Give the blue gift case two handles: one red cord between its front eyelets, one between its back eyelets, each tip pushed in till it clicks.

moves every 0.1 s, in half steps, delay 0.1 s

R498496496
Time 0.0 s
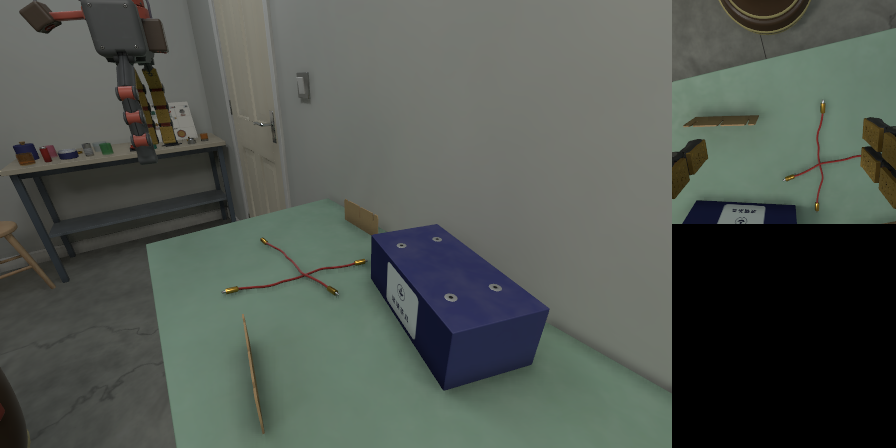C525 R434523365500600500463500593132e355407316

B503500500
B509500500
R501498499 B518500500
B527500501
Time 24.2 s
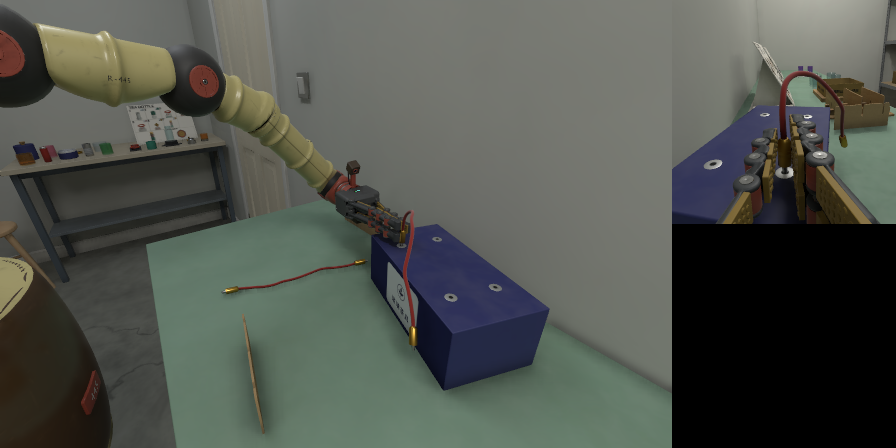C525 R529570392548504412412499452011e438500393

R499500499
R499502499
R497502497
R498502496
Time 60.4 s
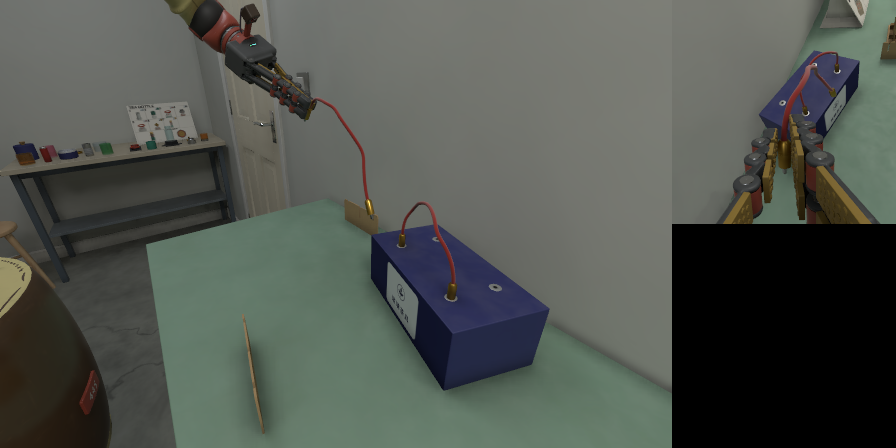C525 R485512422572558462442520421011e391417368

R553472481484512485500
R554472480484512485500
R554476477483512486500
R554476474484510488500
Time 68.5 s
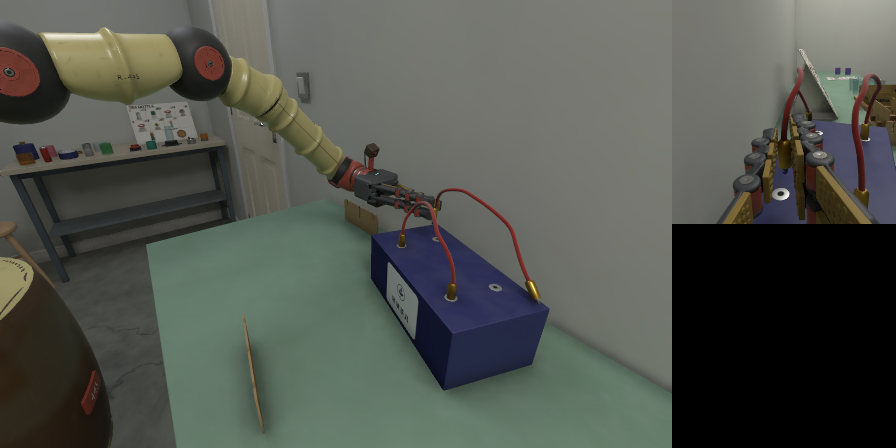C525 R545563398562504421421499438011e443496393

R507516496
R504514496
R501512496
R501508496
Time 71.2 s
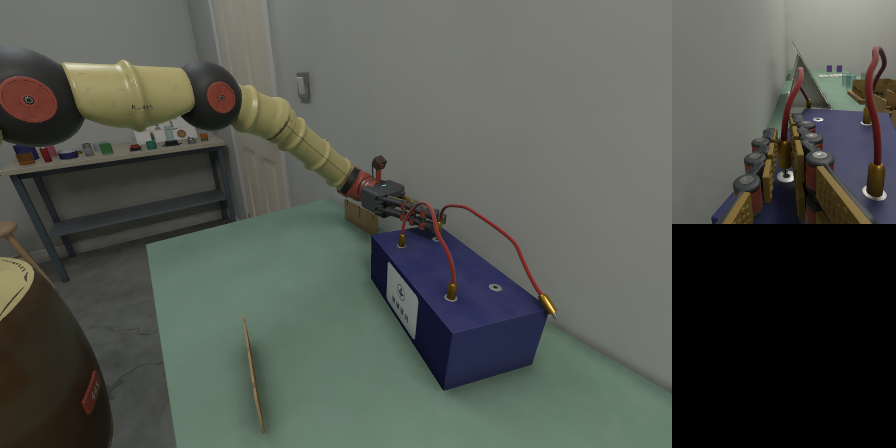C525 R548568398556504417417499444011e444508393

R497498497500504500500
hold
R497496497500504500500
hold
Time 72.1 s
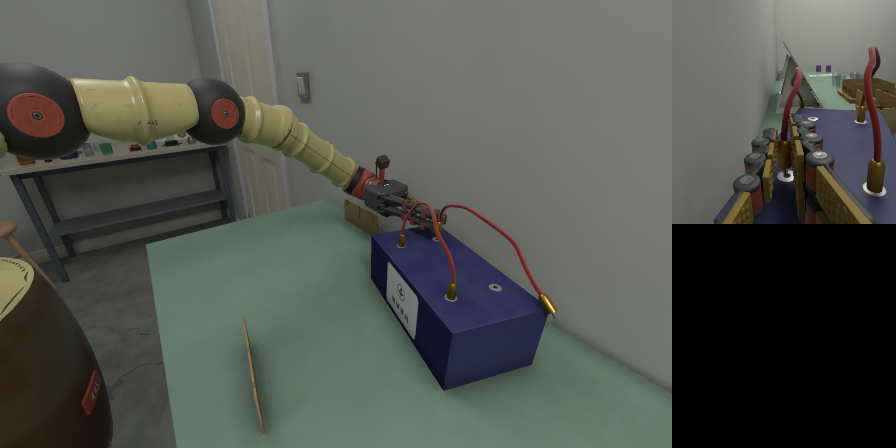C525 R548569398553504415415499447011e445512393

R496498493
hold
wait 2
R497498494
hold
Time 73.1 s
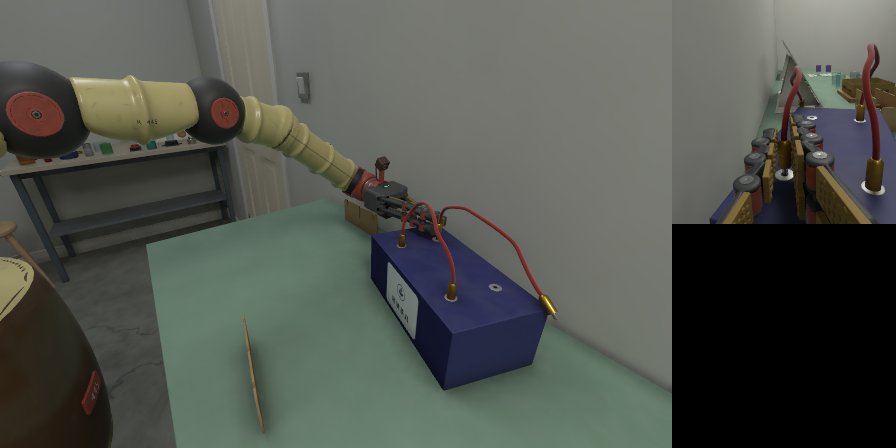C525 R548570397553504415415499447011e445513393

R496500496
R496500496
R497502497
R497502497
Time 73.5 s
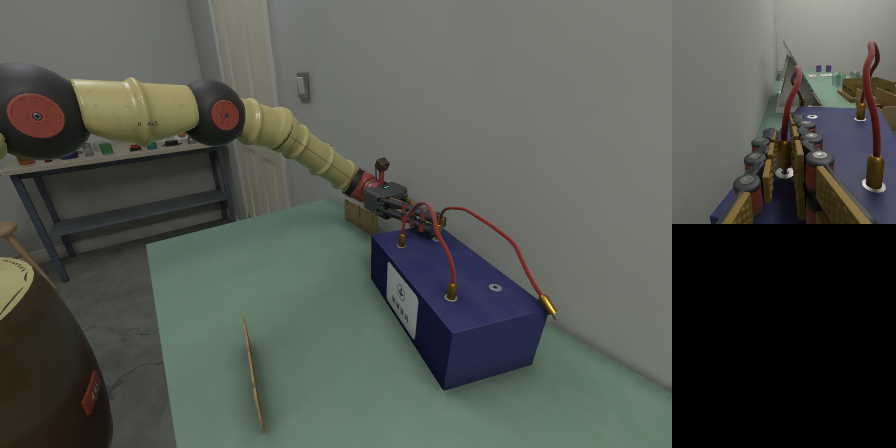C525 R548570397553504415415500447011e445513393

R497502497
R497502497
hold
R497502497
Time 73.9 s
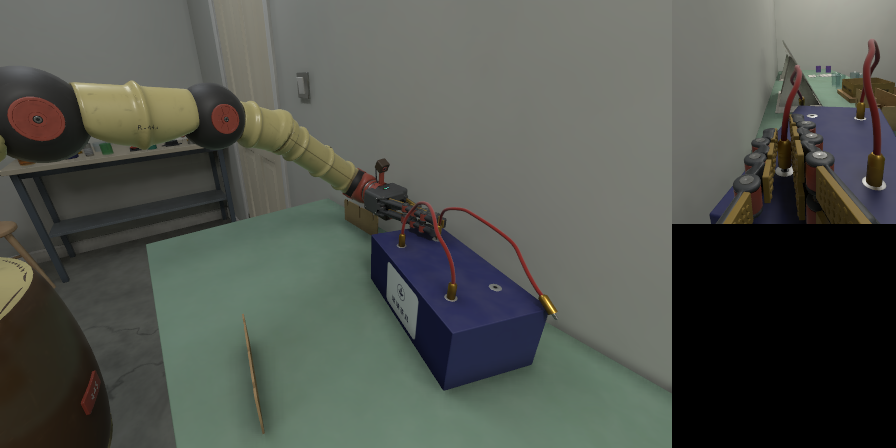C525 R548571397553504415415499447011e445515393

R496504496
hold
R496504496
R496506496
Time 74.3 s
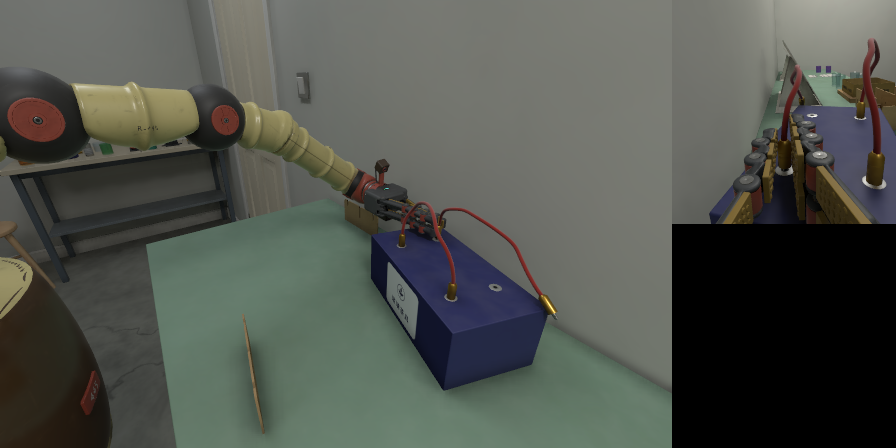C525 R548571397553503415415500447011e445515393

hold
R497506494
R497506494
R497508494
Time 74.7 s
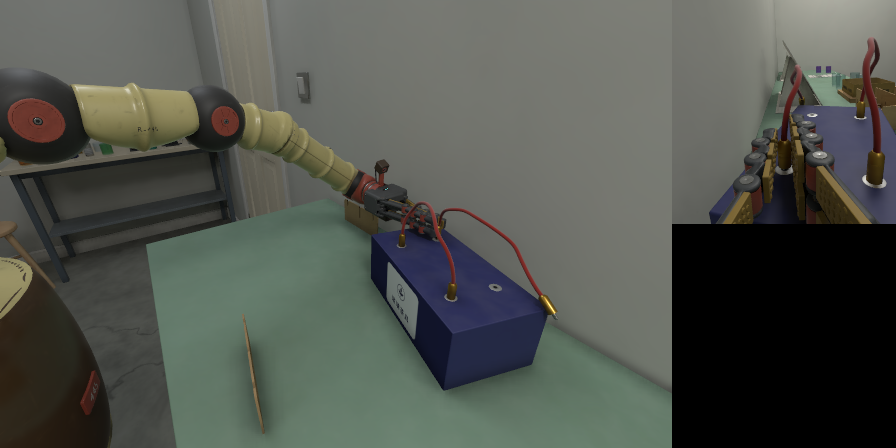C525 R548571397553503415415500447011e445515393

hold
R497508494
hold
R497504494
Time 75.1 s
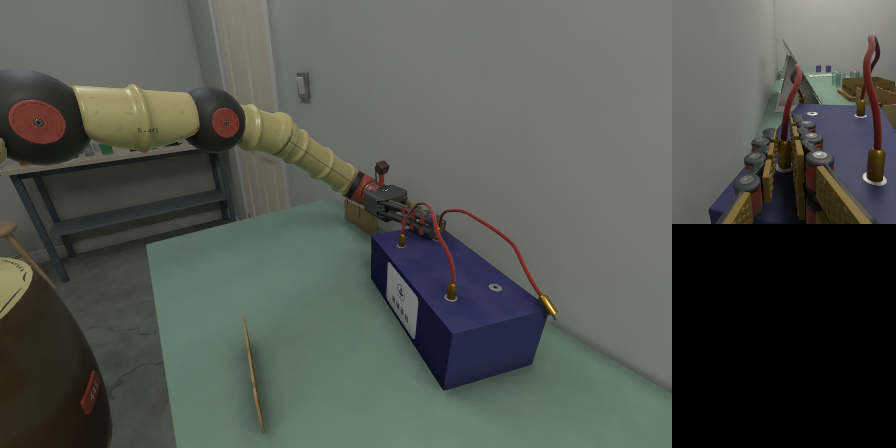C525 R548572397553504415415499447011e445516393

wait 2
R497502494
R497500494
R497498494
R497496494
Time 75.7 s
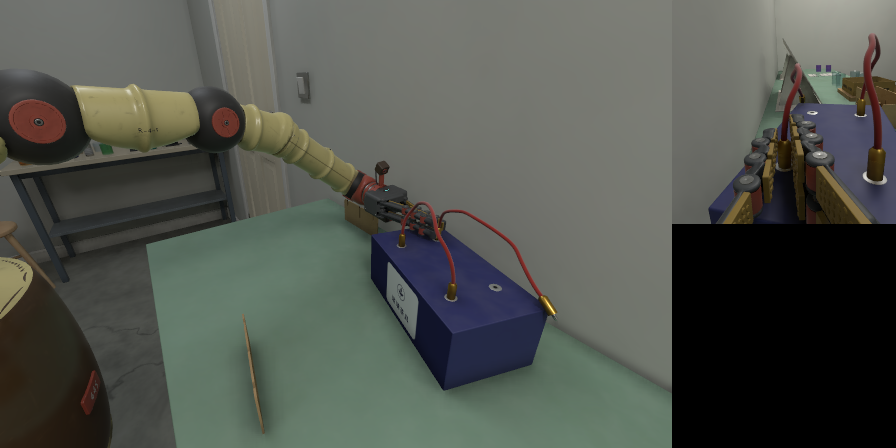C525 R548572397553504415415499447011e445516393

R497494494
hold
hold
R496494496
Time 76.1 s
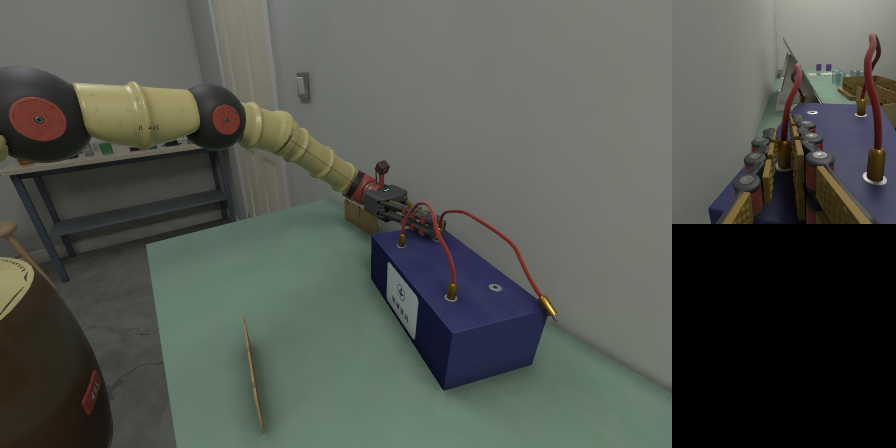C525 R548572397553504415415499447011e445515393

hold
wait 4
R496492496
R496490496
hold
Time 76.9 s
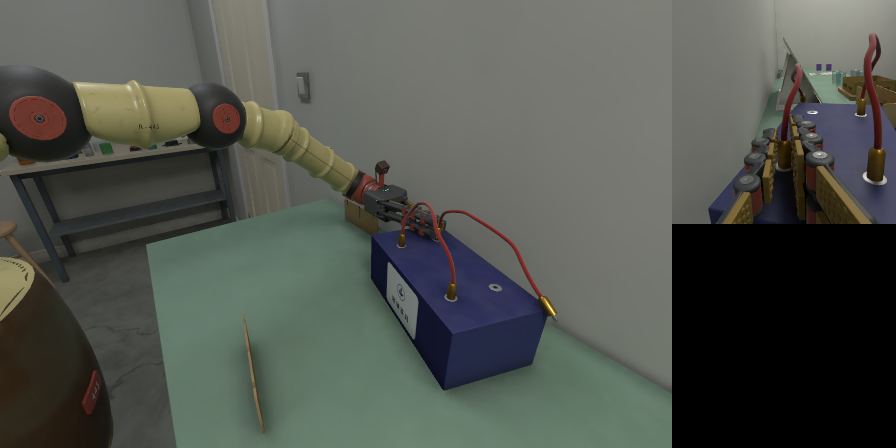C525 R548572397553504415415499447011e445514393

R497488497
hold
hold
hold
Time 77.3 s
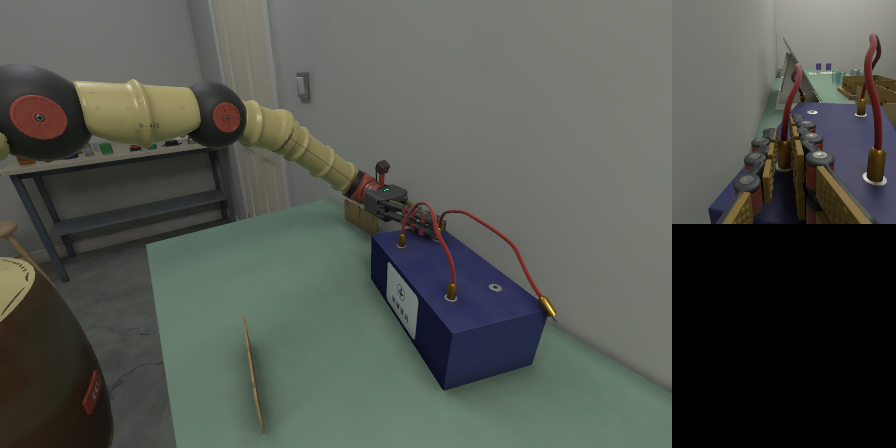C525 R548572397553505415415499447011e445514393

hold
hold
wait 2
R496494496
hold
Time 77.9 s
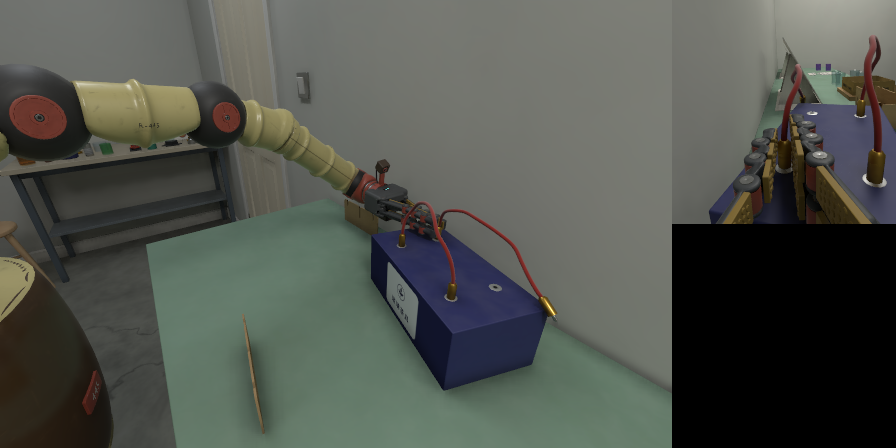C525 R548571397553505415415499447011e445514393

R496496496
R496498496500500500521
hold
hold
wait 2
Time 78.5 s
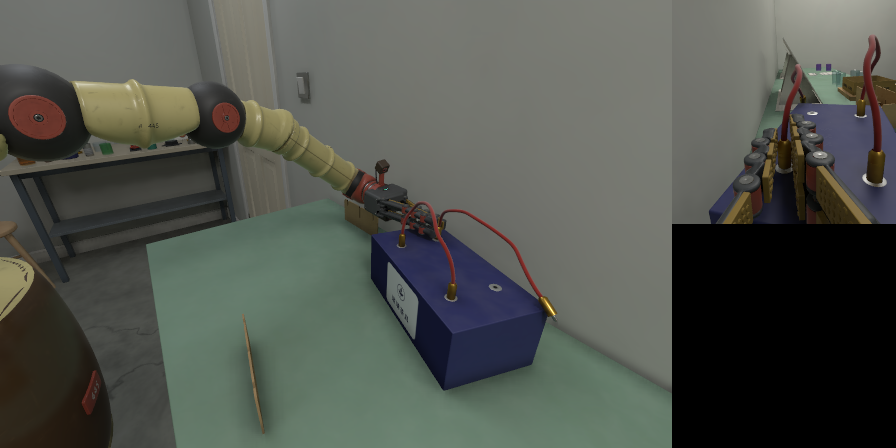C525 R548571397553504415415499447015e445514393

hold
hold
hold
hold
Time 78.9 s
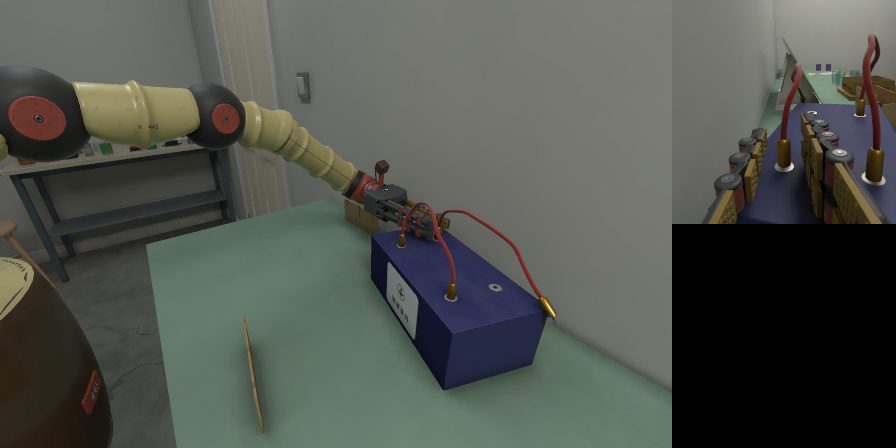C525 R548572397553504415415499447032e445514393

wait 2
R496494499
R493490502
R489488506
R486486509
R485486510
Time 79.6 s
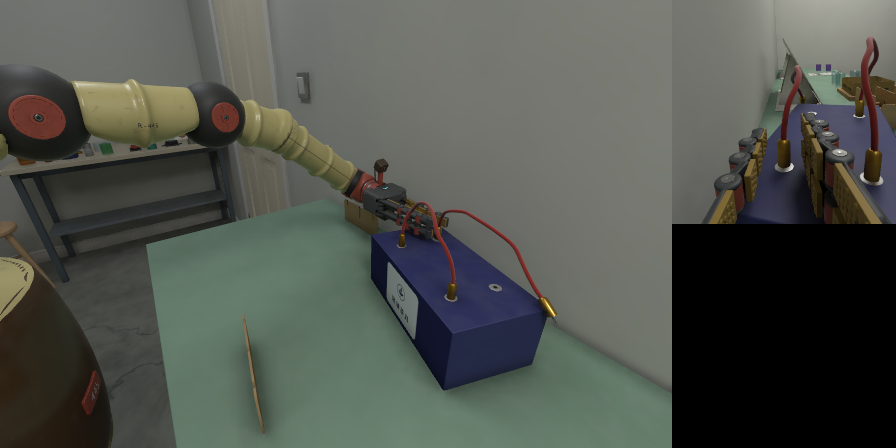C525 R547571398553504415415499447032e444514393

R485484510
R486486509
R486488506
R489490503
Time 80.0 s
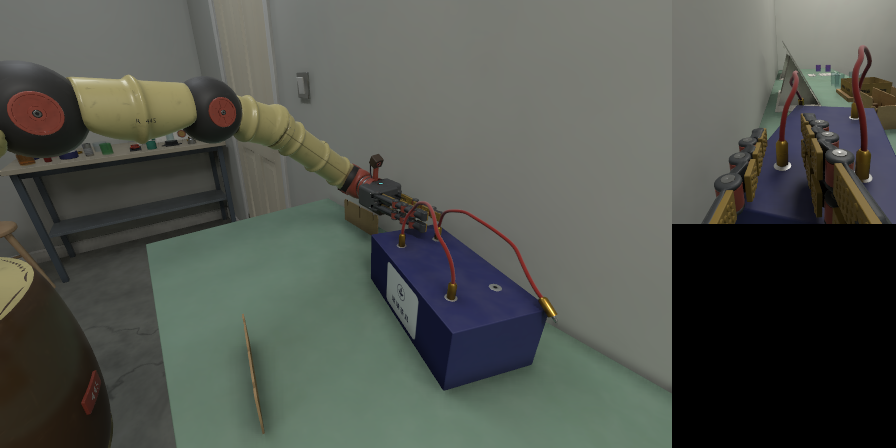C525 R544569401553505415415499447032e443512395

R492492503
hold
hold
hold
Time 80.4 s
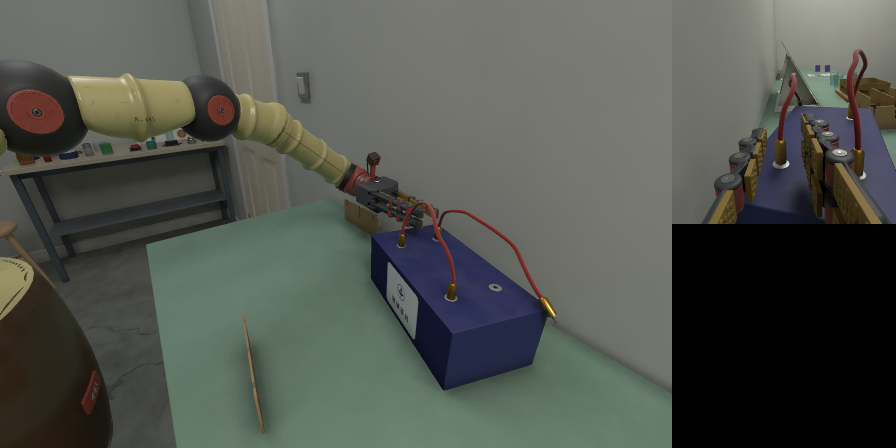C525 R543568402553504415415499447032e442511395

R493488496504500501500
R486480501507500504500
R480468506513500507500
R473466508517502511500
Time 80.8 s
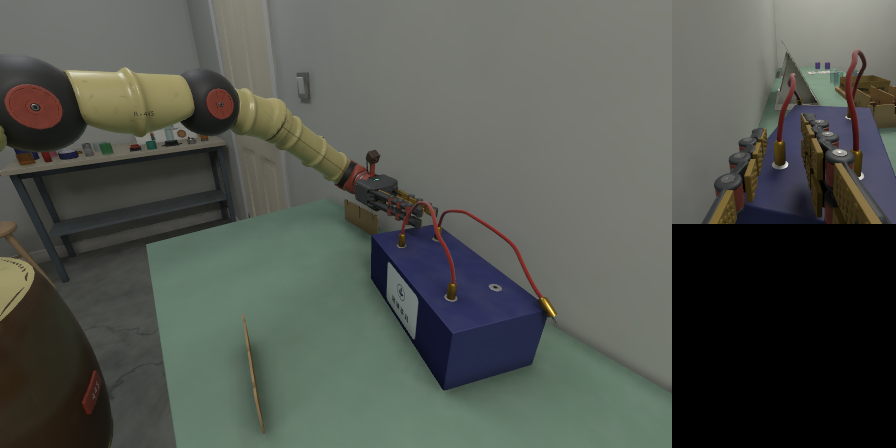C525 R542566403553508415415499447032e441504396

R472456512522502515500
R468452514526502516500
R468450511530502517500
R466454507530504517500
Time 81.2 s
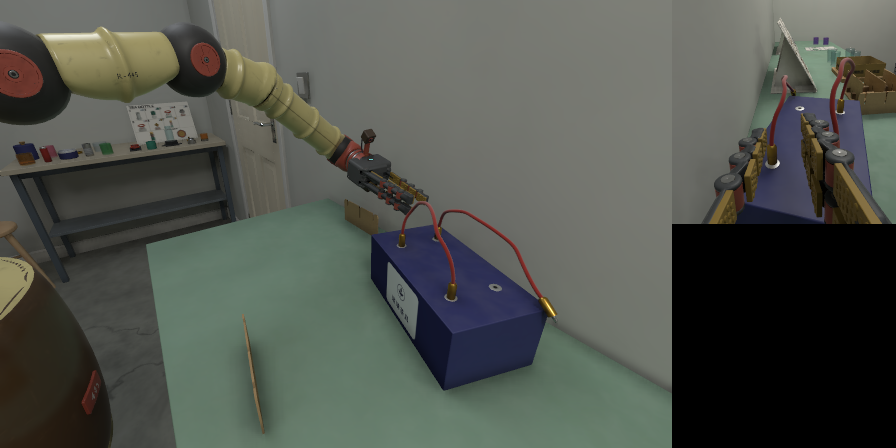C525 R537559405551523417415499447032e439490396

R472458501528506517500
R476466497527508515500
R480470492527510515500
R481472488529510513500
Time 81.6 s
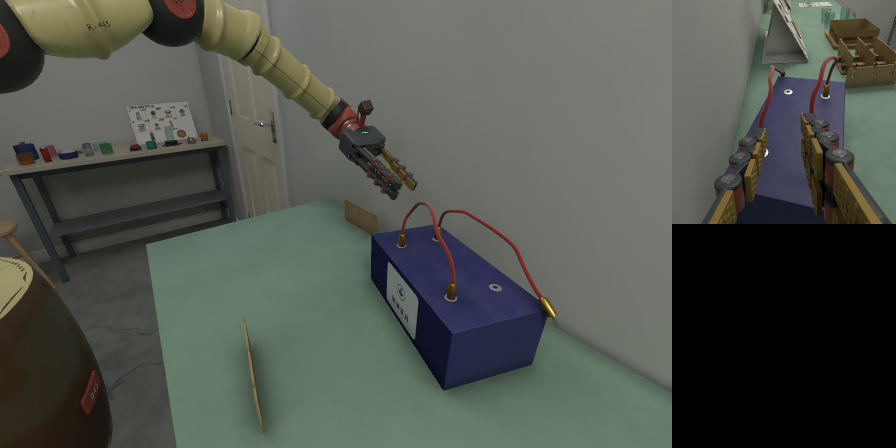C525 R531552407545544422414499450032e435472392

R483472486527512512500
R483472486526516510500
R484474485526518510500
R485474484526518510500
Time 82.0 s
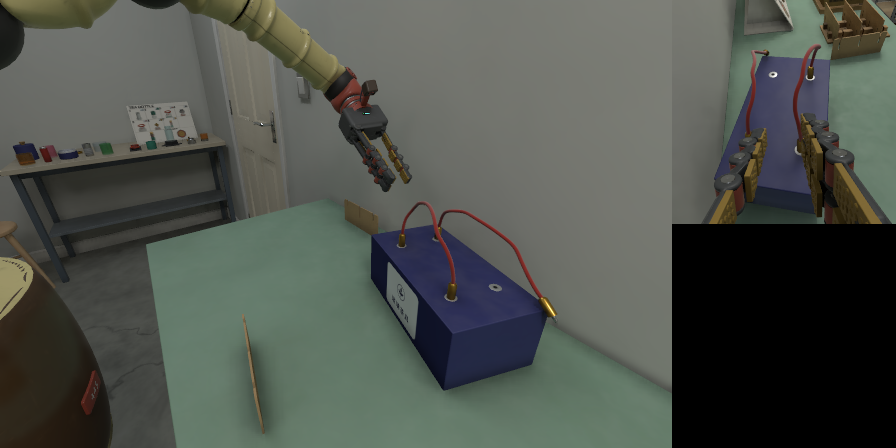C525 R528546404533563429409501458032e435459384

R485474481524520509500
R487474479523522508500
R487476479524524506500
R489478476524524506500
